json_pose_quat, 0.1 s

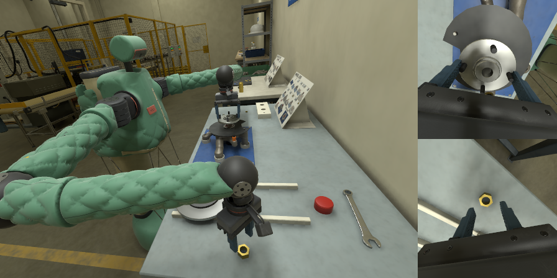R 689 -653 66, 0 0 -100, -61 -80 0, 50. L 587 -38 178, 0 0 -100, -100 -5 0, 99. Base. Camera 729 -973 535, -24 86 -45, 97 21 -12
{"right": {"position": [0.689, -0.653, 0.066], "rotation": [0.002, -0.947, 0.320, 0.000], "gripper": 0.050}, "left": {"position": [0.587, -0.038, 0.178], "rotation": [0.001, 0.723, -0.690, 0.000], "gripper": 0.099}, "base": [0.000, 0.000, 0.000]}

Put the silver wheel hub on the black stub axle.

{"right": {"position": [0.689, -0.653, 0.067]}, "left": {"position": [0.586, -0.038, 0.176], "rotation": [0.004, 0.723, -0.690, -0.002], "gripper": 0.089}}
